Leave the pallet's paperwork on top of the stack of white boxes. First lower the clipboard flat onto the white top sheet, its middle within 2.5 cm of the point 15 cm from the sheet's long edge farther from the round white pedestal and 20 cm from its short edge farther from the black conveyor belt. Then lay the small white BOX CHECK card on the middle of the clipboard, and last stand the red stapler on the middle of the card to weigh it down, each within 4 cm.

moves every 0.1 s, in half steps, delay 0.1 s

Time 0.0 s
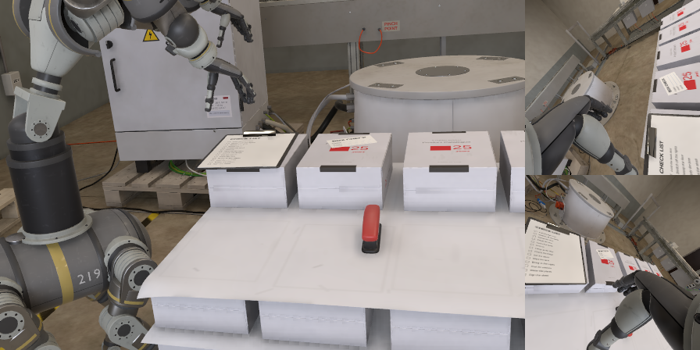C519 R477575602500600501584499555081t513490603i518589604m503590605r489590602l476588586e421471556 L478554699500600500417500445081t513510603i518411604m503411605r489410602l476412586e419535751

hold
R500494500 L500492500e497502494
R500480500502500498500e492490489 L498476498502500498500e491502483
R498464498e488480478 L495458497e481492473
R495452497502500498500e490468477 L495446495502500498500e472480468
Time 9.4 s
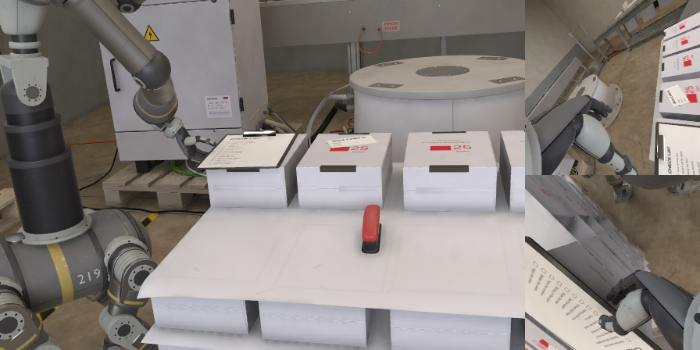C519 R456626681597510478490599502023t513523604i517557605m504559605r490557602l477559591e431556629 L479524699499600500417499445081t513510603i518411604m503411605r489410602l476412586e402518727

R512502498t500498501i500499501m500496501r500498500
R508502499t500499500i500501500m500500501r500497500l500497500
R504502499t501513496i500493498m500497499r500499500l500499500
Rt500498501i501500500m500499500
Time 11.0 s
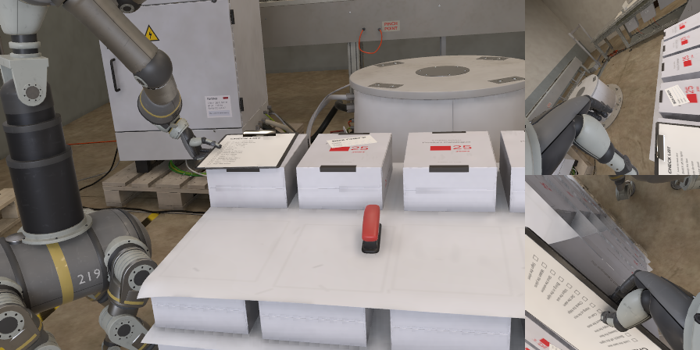C519 R459627681597510478490599502001t513529604i517542605m504544605r490543603l477544592e432556629 L479524699499600500417499445081t513510603i518411604m503411605r489410602l476412586e402518727

Ri500483489r501493496l502498499
Rt505533481i501481490m502491496l503497499
Rl502497499
hold
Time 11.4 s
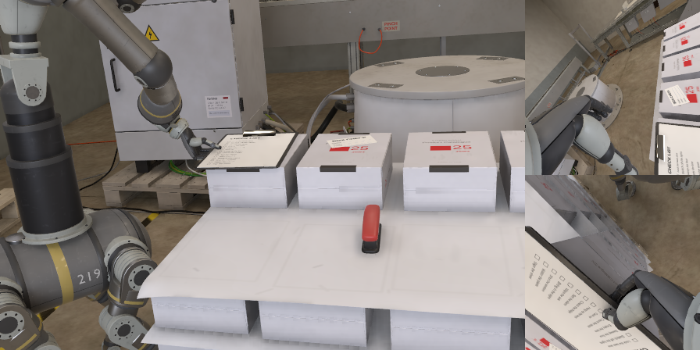C519 R459627681597510478490600502000t512532603i517542604m503542604r489542603l476543592e432556629 L479524699499600500417499445081t513510603i518411604m503411605r489410602l476412586e402518727

R500498500502502498500
R500496500
R500492500500500498500
R500486500500500498500
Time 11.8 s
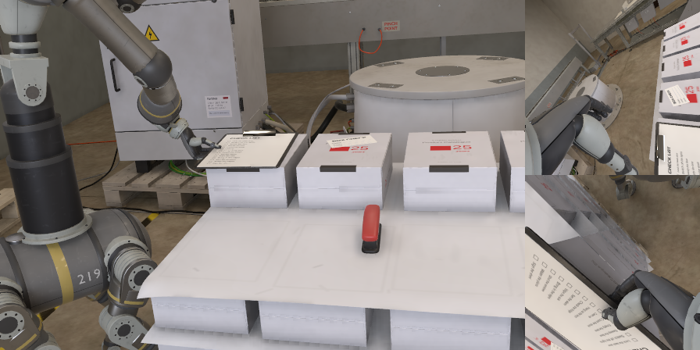C519 R459626681597509478491600502000t513531604i517541605m507542604r489542602l477543592e432556629 L479524699499600500417499445081t513510603i518411604m503411605r489410602l476412586e402518727

R500484498501500496500i498482490m497491495
R500482498501500494500
R500482498499500494500
R498480498499502494500
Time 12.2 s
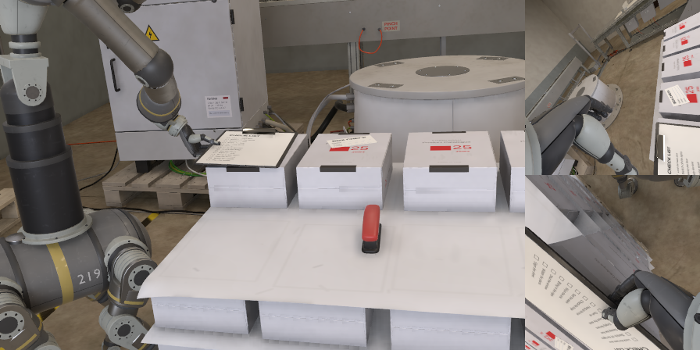C519 R459623681597506478494600501000t513531604i518541605m506542604r489542602l477542592e433556628 L479524699499600500417499445081t513510603i518411604m503411605r489410602l476412586e402518727

R498482498501502494500
R500482498501500494500
R500482498499500494500
R500482498499500494500
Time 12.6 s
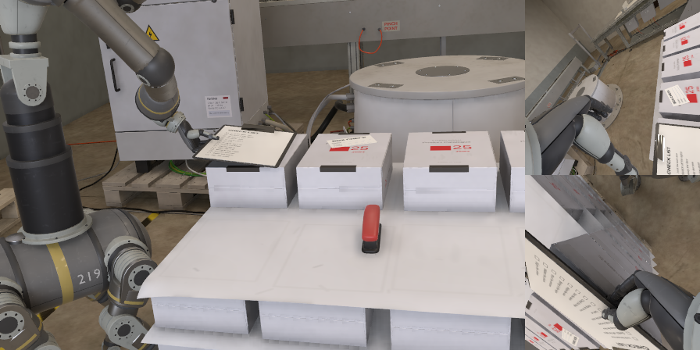C519 R459619680597502478498600501000t513531604i518541605m505542604r489542602l477541591e434555628 L479524699499600500417499445081t513510603i518411604m503411605r489410602l476412586e402518727

R500484498499500494500
R502484498501500494500
R502486498
R502488498499502496500
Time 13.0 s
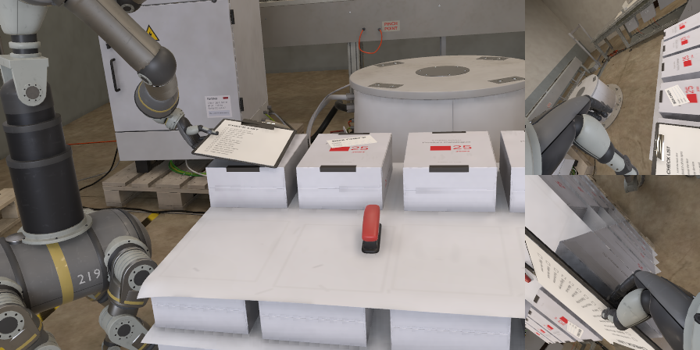C519 R459616680598499478501600500000t513531604i518541605m505542604r489541602l478540591e435555627 L479524699499600500417499445081t513510603i518411604m503411605r489410602l476412586e402518727

R502492500
hold
hold
hold
